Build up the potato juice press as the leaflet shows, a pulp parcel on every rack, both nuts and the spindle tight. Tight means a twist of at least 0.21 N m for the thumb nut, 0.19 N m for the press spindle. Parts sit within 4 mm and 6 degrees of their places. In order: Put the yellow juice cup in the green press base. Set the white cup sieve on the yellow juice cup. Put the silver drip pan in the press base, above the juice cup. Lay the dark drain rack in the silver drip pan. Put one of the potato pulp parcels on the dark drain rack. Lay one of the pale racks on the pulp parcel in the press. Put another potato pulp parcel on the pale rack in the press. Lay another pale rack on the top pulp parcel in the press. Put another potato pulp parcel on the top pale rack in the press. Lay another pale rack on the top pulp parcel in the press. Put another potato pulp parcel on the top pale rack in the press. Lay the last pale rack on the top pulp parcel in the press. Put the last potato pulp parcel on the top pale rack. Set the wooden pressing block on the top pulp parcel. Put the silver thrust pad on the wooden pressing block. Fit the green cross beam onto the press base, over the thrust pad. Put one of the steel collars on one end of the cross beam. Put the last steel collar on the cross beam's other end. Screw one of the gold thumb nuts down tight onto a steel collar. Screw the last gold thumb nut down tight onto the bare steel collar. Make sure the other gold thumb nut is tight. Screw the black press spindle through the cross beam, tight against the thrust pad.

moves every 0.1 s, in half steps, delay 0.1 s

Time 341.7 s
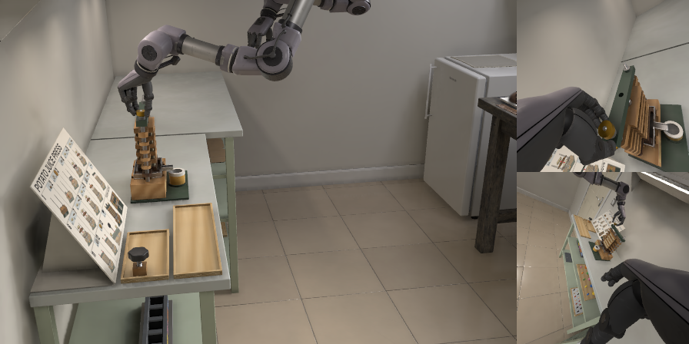C522 R505606822500600500440500420096t515490624i526603625m505604625r489540566l473537559e598561846 L414617665502600500584499445031t516477624i523429625m505433625r488457556l472460550e511578644

L498498501500386503500m500498500r500501502l500501502
L498500501498388501500m500497500r500501505l501502505
L498500501497386500500t499500500r500501505l501502506
L498498501497388500500r500501505l500501505
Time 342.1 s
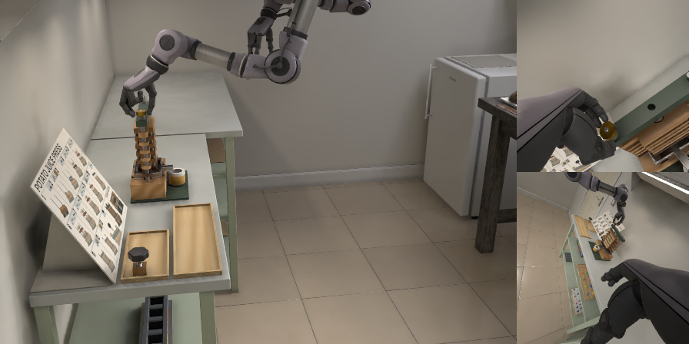C522 R505607822500600500440500420096t515490624i526603625m505604625r489540566l473537559e598561846 L414617665501600501597499523032t516477624i523430625m505430625r488458559l473462554e517586660

L500498503496388501500r500501505l500500504
L500498500496386501500r500501504
L500498503497388500500r500501503
L498498501497388500500t500501501m500501501l500500501
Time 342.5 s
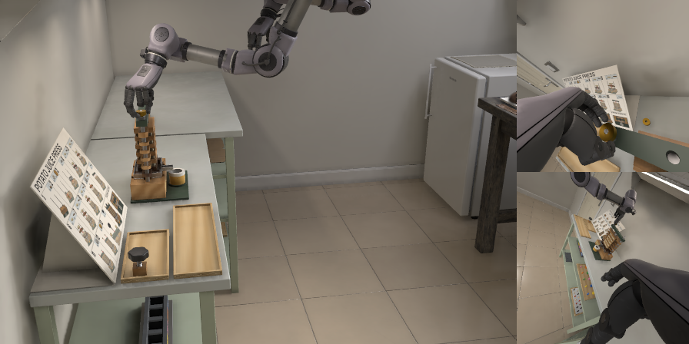C522 R505606822500600500440500420096t515490624i526603625m505604625r489540566l473537559e598561846 L415618665500600501551499586033t515478624i523430625m505430625r489459565l473462559e509584678

L498498501497388500500i500503501m500504501
L500498500497394500500
L500496500499432498500t501499500i500504500m500506500
L502496499499474498500t501497500i500503500m500502500
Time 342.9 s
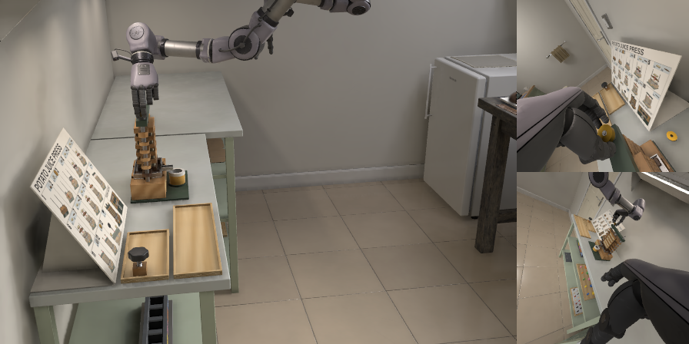C522 R504606822499600500440500420096t515490624i526603625m505604625r489540566l473537559e598561846 L414617665500600500478500598031t514479625i522432626m505433626r489460566l473462560e492573686

Lt501489498i500505499m500504498r500500499l500500499
L500500500t501478494i499509497m500508496r500500497l500500497
Lt503469489i499513495m500512494
Lt503469489i499513496m500511495r500500497l500500498
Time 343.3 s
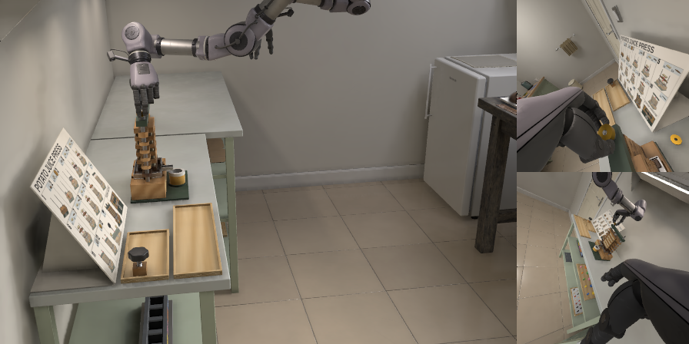C522 R505606822500600500440500420096t515490624i526603625m505604625r489540566l473537559e598561846 L414617666500600500473500596022t515474624i522437624m505438624r489460564l473462558e489570687

L499498496500508500500i499513496m500511495r500500497l500500498
L499500496500546500500l500500498
L499500496500588500500t504471490m500510496r500500497l500500498
L500500497500610500500t504474491i499511496m500509496l500500498
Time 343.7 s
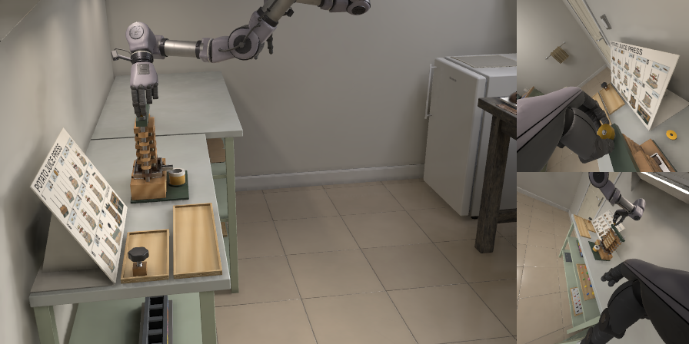C522 R505606822500600500440500420096t515490624i526603625m505604625r489540566l473537559e598561846 L414617666501600500494500600020t514474624i522437625m505439624r489460561l473462555e492573687

L499500496498612501500t503477492i499510497m500508497r500499497l500499498
L500500497500594503500t502479494i499509498m500506498l500499498
L502498496500574503500t502480494i499508497r500499498l500499498
L500500497500564500500t501481494i499508497m500505498r500499499
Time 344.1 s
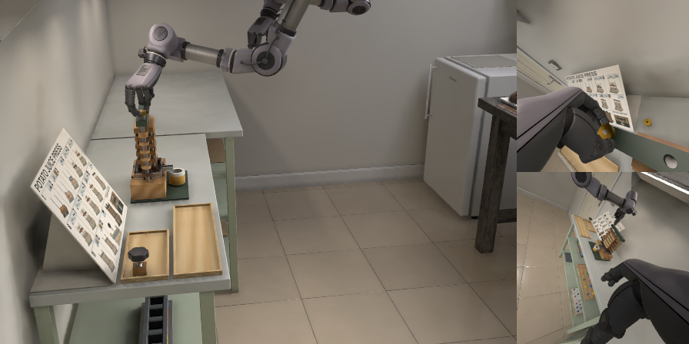C522 R505606822500600500440500420096t515490624i526603625m505604625r489540566l473537559e598561846 L414617666500600500561500579021t516474624i522437625m505439624r488459557l473461553e508583680

L499500496500562500500t501483495r500499499l500499499
L499498496500562500500t501482495r500499499
L500498497501560502500t501479494i499510497m500507498r500499499l500499499
L500498497501562502500t500478493i499511497m500507497
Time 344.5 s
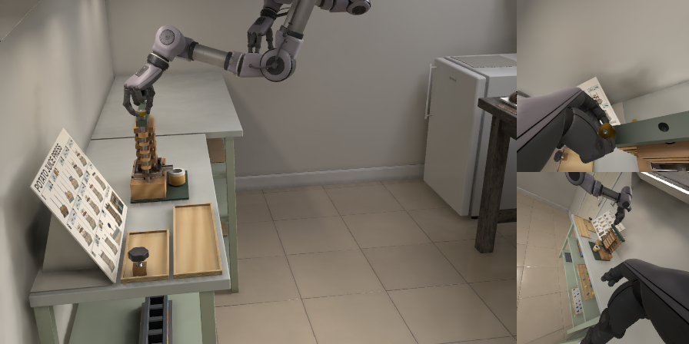C522 R505606822500600500440500420096t515490624i526603625m505604625r489540566l473537559e598561846 L414617666501600500589499546021t516474624i522436625m505439624r488458556l472460551e515586672

L500498497500560500500t500477493
L500498497500546500500t500478494
L502498496500530500500t500479493
L501498494501522502500t500480494
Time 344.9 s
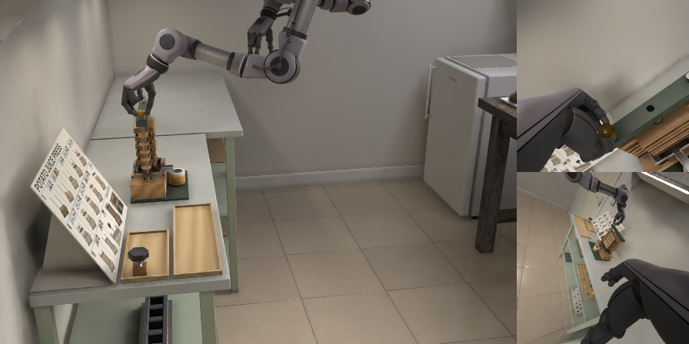C522 R505606822500600500440500420096t515490624i526603625m505604625r489540566l473537559e598561846 L414617666501600500599499511020t516473624i522436625m505439624r488457556l472460551e517586662

L499500496500520500500t500482494m500507497
L499500496500522500500t500483495i499511497
L500498497498522501500
L502498496498520501500i499510497m500506498
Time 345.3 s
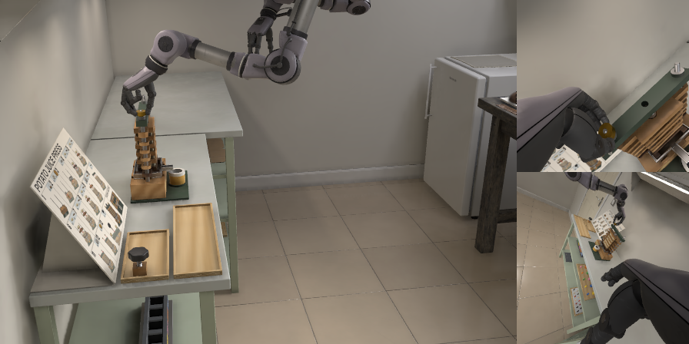C522 R505606822500600500440500420096t515490624i526603625m505604625r489540566l473537559e598561846 L414617666500600500600500496021t516473624i522436625m505439624r488457556l472460551e517585657

L501500494500520500500
L499500496500520500500
L499498496500520500500
L500498497500520500500
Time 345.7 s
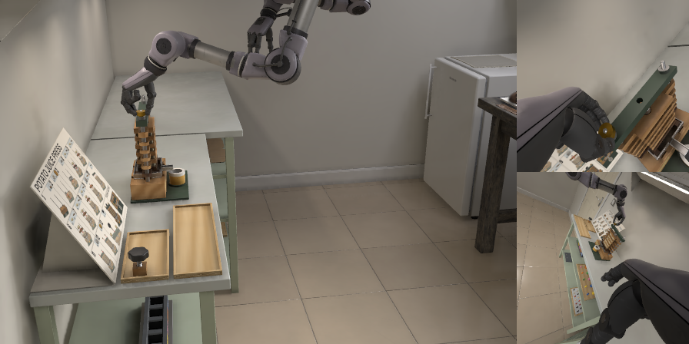C522 R505606822500600500440500420096t515490624i526603625m505604625r489540566l473537559e598561846 L414617666500600500598500483021t516473624i522435625m505438624r488457556l472460551e517584654

L502498496500524500500
L501500494500538500500
L499500496499550498500
L500498497500542500500t499484495m500507497
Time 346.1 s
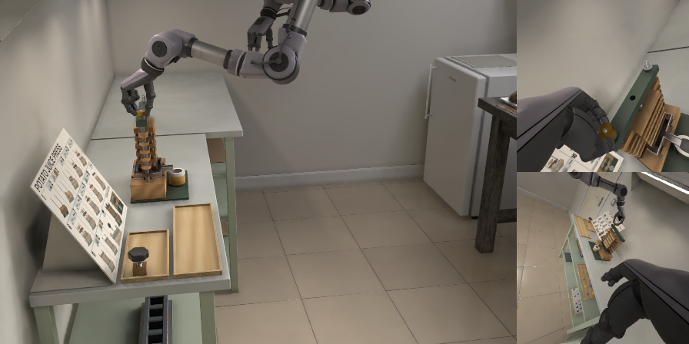C522 R505606822500600500440500420096t515490624i526603625m505604625r489540566l473537559e598561846 L414617666500600500592500461020t516472624i522435625m505438625r488457556l472460551e516582649

L502498496500528500500
L502498496500522500500
L499498496500522500500
L499498496500522500500t500483495i499512496m500509496
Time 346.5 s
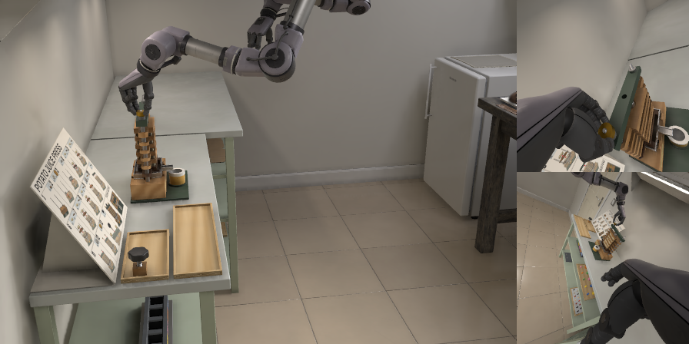C522 R505606822500600500440500420096t515490624i526603625m505604625r489540566l473537559e598561846 L414617666500600500582500443021t515472624i522435625m505438625r488457556l472460551e513579645

L499498496498524501500
L501498494497536500500
L501498494499550498500
L499498496500560500500
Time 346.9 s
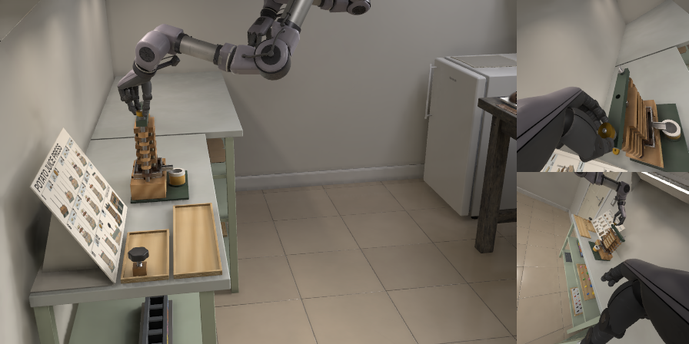C522 R505606822500600500440500420096t515490624i526603625m505604625r489540566l473537559e598561846 L414617666500600500568500426020t515472624i522435625m505438624r488457556l472460551e510577643

L502498496500562500500t501482495i499513496
L502498496500562500500
L501498494500558500500
L502498496500538500500
